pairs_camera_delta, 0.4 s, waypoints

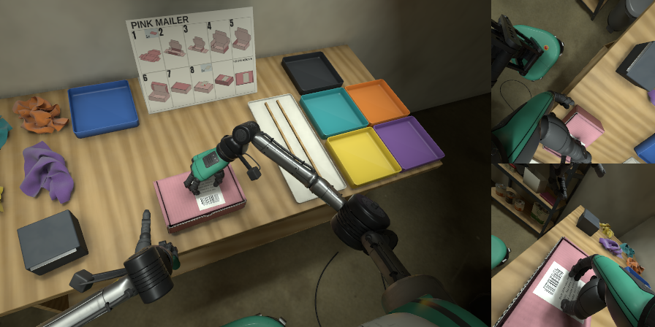R -113 66 864, -13 52 84, -91 27 -31, 43, tips 15 18 125, 24 76 125, 6 76 125, -10 40 66, -21 39 60. L -208 156 658, -25 -51 83, 2 -86 -52, 94, tips 15 7 124, 23 -101 125, 6 -101 126, -10 -40 66, -21 -39 59. Base. Camera 1654, 13 -52 -84

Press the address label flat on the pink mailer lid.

R: position x=-1 y=+3 z=+5 grip=+1 thumb thumb_x=+0 thumb_y=+0 thumb_z=-1 index index_x=+0 index_y=+0 index_z=+0 middle middle_x=+0 middle_y=+0 middle_z=+0 ring ring_x=+0 ring_y=+0 ring_z=+0 little little_x=+0 little_y=+0 little_z=+0 | L: position x=+0 y=+1 z=+0 grip=-1 thumb thumb_x=+0 thumb_y=+0 thumb_z=+0 index index_x=+0 index_y=+0 index_z=+0 middle middle_x=+0 middle_y=+0 middle_z=+0 ring ring_x=+0 ring_y=+0 ring_z=+0 little little_x=+0 little_y=-1 little_z=-1 | base forward=+0 left=+0 turn_left=+0.0
